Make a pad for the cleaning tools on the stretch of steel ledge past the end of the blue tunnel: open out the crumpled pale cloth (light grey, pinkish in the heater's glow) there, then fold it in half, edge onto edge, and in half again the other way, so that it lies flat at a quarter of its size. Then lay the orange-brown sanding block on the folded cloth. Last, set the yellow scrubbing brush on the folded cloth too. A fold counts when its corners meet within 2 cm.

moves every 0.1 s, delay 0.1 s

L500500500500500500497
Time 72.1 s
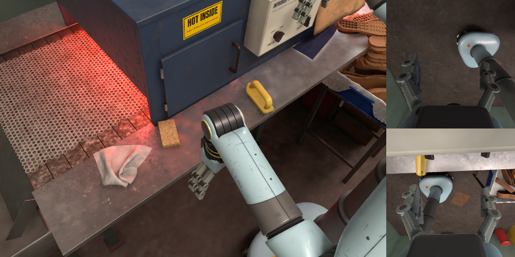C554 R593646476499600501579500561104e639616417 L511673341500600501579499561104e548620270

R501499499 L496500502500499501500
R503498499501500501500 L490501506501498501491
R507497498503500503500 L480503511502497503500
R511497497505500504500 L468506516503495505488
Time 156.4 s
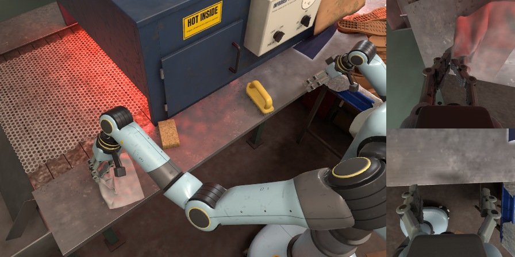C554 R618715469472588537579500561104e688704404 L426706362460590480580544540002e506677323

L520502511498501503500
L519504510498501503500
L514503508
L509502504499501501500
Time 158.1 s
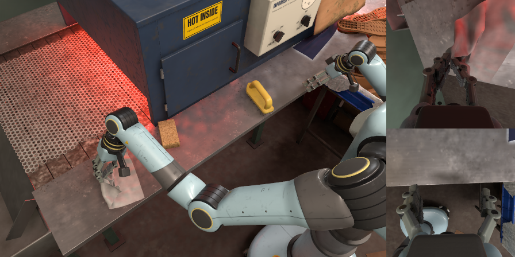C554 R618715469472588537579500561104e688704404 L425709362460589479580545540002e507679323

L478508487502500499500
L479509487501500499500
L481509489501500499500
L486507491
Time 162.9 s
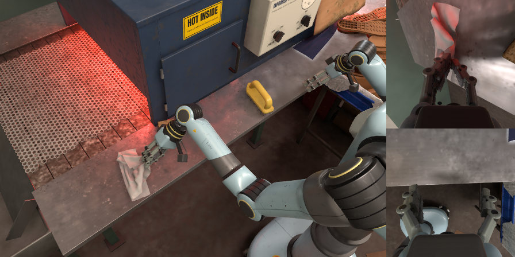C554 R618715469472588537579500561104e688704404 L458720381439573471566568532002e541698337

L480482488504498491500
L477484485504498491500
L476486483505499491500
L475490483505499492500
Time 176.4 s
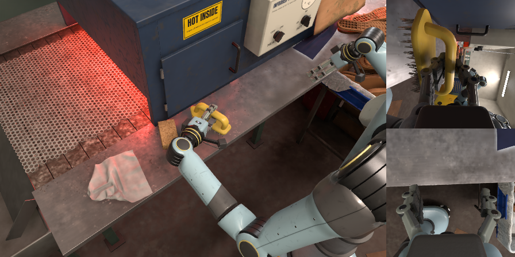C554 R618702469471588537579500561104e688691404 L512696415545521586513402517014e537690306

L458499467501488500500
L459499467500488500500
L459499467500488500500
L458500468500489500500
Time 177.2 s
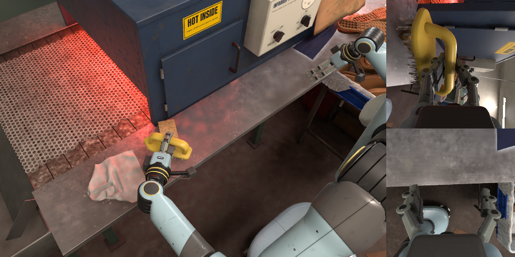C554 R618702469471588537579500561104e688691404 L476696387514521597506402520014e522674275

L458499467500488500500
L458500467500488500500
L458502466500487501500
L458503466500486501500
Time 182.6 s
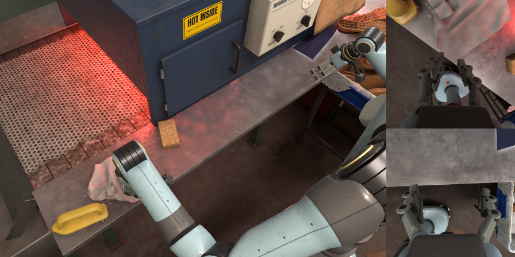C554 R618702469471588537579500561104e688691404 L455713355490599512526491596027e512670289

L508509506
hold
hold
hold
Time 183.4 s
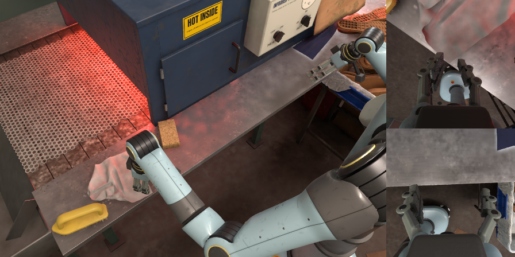C554 R618702469471588537579500561104e688691404 L459719360490599503527500596030e517676299

L500519498
L500517499500499500500
L500513499
L500508499500500500496
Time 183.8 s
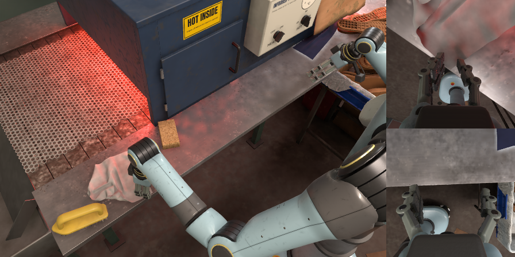C554 R618702469471588537579500561104e688691404 L459727359490599502526500597026e519678300

hold
L500502499500501500493
hold
L500502500500500500492
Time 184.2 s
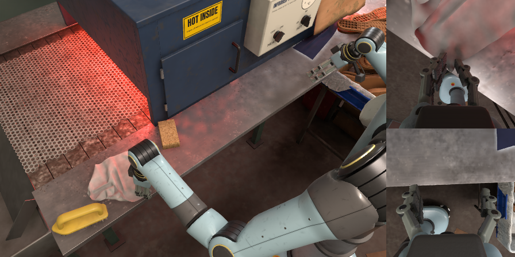C554 R618702469471588537579500561104e688691404 L458728359490599503527500596015e519679300

hold
L501502501500500500496
hold
L501502501501499500495
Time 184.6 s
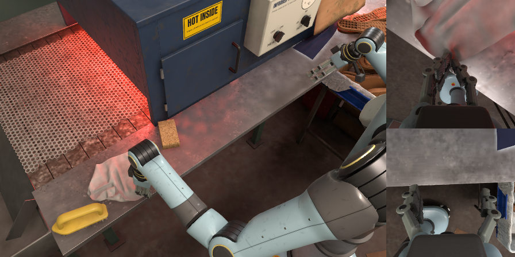C554 R618702469471588537579500561104e688691404 L458728359490599502527501596003e519679300

L500502501501500500500
hold
hold
L500502501500499500500
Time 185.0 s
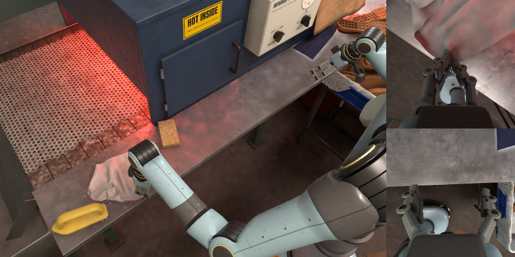C554 R618702469471588537579500561104e688691404 L458728359490599502527501596002e519679300

hold
hold
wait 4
L499498502501500500500
L498493503502501501500
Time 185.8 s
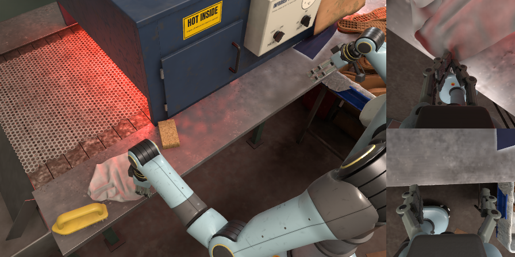C554 R618702469471588537579500561104e688691404 L458728359490599502526501596001e519679300

L496484504502502501500
L495476505502502501500
L494470507503503501500
L495467509504504500500
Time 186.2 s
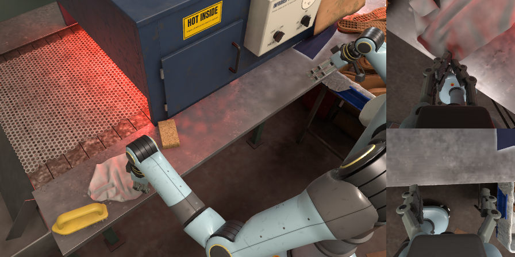C554 R618702469471588537579500561104e688691404 L457722361488599505529498596001e517677300

L496462510505506500500
L496459510505507500500
L498459511506507500500
L499461510506507499500
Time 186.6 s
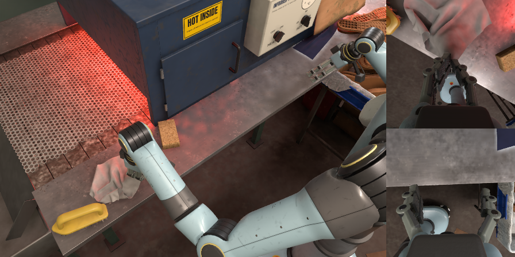C554 R618702469471588537579500561104e688691404 L455706365488598513536492593001e512672299

L501464507506506500500
L503468506507505501500
L505471505507505501500
L505471504507505501500
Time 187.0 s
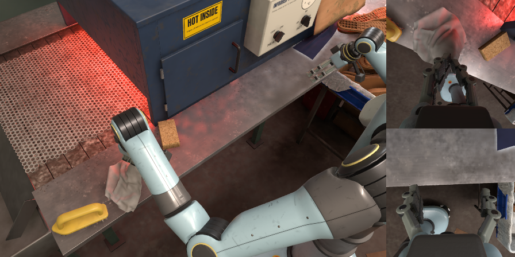C554 R618702469471588537579500561104e688691404 L456690368489597523545484588001e506666297

L505471504507504501500
L506472504507504500500
L506472504507505500500
L507472505507505501500
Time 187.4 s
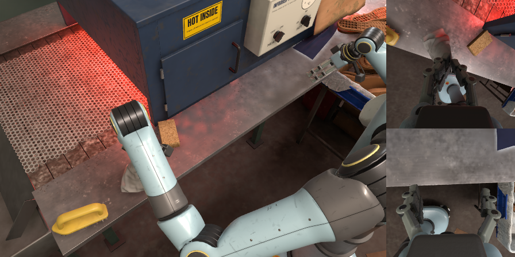C554 R618702469471588537579500561104e688691404 L458678370490594533551476583001e503660291

L511475508507504501500
R499499499500500500496 L514478510507503500500
R496499498501497501500 L516479512507503499500
R492498497502493503491 L517480513508503499500
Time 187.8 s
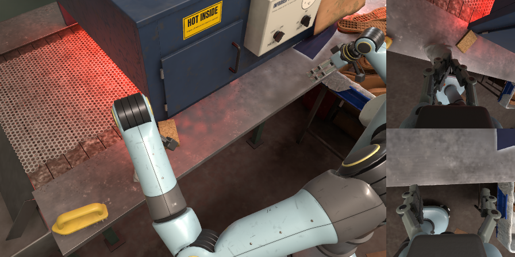C554 R618702469471588537579500561104e688691403 L463667373491590543556469577001e501655287

R489497496503489505500 L518481514508503500500
R487496495503487506494 L519481514508503500500
R485496495503486506500 L519480514507504499500
R484497495503486506493 L518481514507504499500
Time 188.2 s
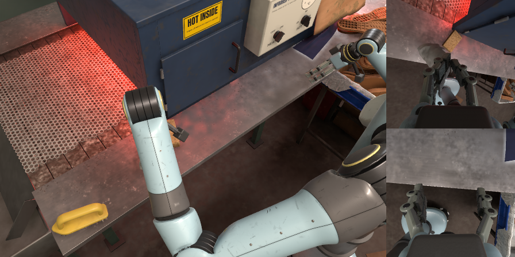C554 R613701467460585536569502572089e690691403 L470659379494584553559460570001e500653286

R485497494503486507500 L519484514507503499500
R485496494503485507493 L520487515506502498500
R485495494504485507500 L522491517505503498500
R485496495504486507494 L522496519504503497500
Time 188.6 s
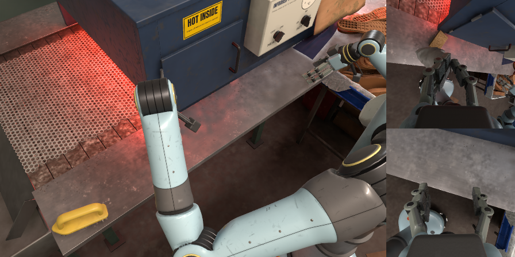C554 R606700465446579530552504585076e693690404 L479652385498579561561453564001e500654289

R485496494503486506500 L522498520504503496500
R485496493503486506494 L522498520504503496500
R485496494503486507500 L523498519504503497500
R485496494503486507495 L523498519504502497500
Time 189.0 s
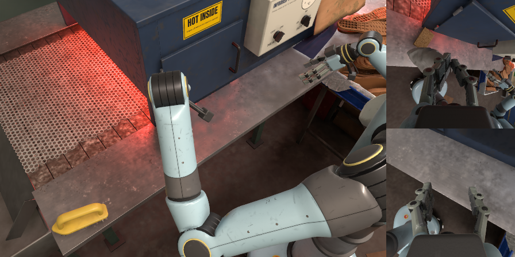C554 R599698462434572521533502595065e694689404 L488650393504575566561446558001e503662300

R484495494503486507500 L523498519504503497500
R484496493502487508497 L522498519503503497500
R483496493500488510500 L522498519503502496500
R483497493499488511500 L523498519503502496500
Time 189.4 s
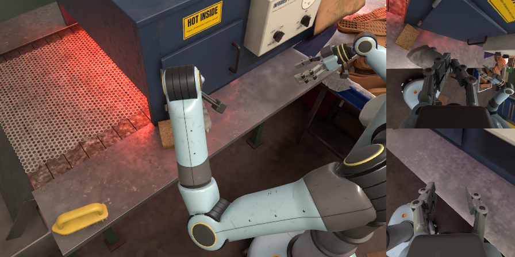C554 R592696460423563509512501599057e692689406 L498649401510571569561440552001e508669311

R483497493498488511500 L523499519503502497500
R483497493498488510495 L522500520503503497500
R483496493498488510500 L522500520503502497500
R483496493498489511500 L522500519503502497500
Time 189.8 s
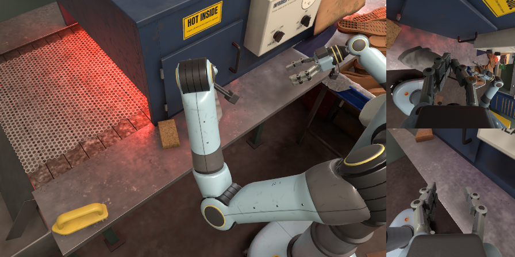C554 R585695457414551493494503600052e687690407 L508649410516568572559435548001e516674324

R483497493498489511500 L522500519502502497500
R483497492498488511495 L522500519502502496500
R483497493498488511500 L522500520502502496500
R484496493498489510500 L522500519503502497500
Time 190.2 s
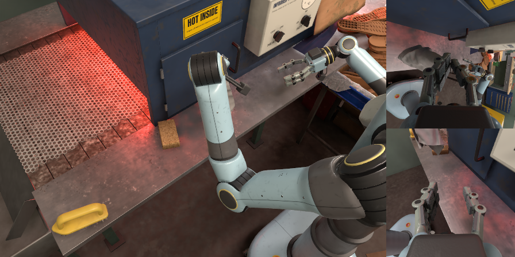C554 R577694454410536476476503597047e679691408 L518649418522564574557430544001e527678336

R485495493498490510500 L521500518503502497500
R486496494498491509500 L519500516502502497500
R490498496499493506500 L514500512502501498500
R494499497500496503503 L509500508
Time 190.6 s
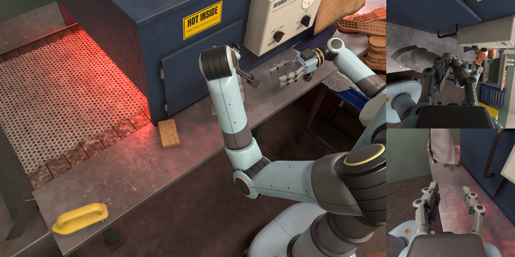C554 R570692451410521461461501592047e669691410 L527649426527560575555426540001e538680346

R498499498500498502503
R500499499500499501497 L501499500
hold
hold
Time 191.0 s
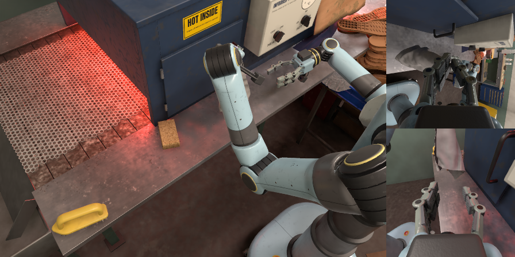C554 R569692450411517457457500590044e667691411 L529649428527559576554425539001e542680348

hold
hold
hold
hold
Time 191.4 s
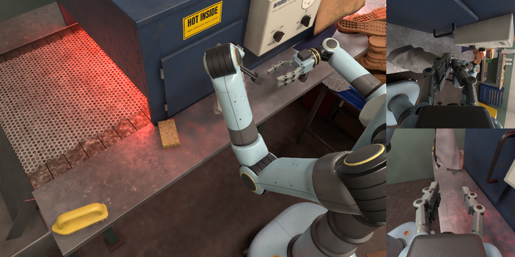C554 R569692450411517457457500590044e667691411 L529649428527559576554425539001e542680348

hold
hold
hold
hold
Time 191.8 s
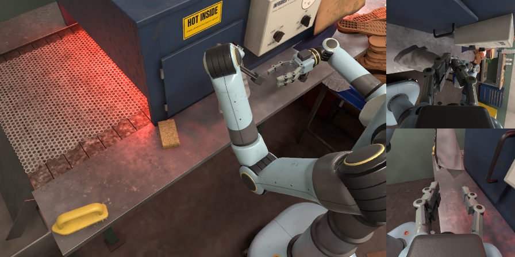C554 R569692450411518457457500590044e667691411 L529649428527559576554425539001e542680348

hold
hold
hold
hold
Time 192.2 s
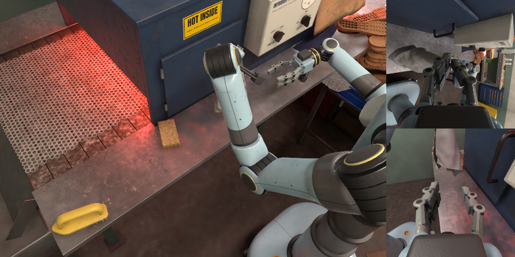C554 R569692450411518457457500590044e667691411 L529649428527559576554425539001e542680348

hold
hold
hold
hold
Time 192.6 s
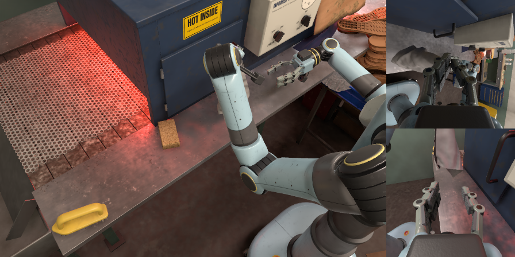C554 R569692450411518457457500590044e667691411 L529649428527559576554425539001e542680348

hold
hold
hold
hold
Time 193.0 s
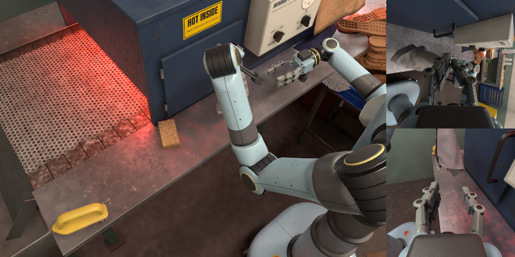C554 R569692450411518457457500590044e667691411 L529649428527559576554425539001e542680348

hold
hold
hold
hold
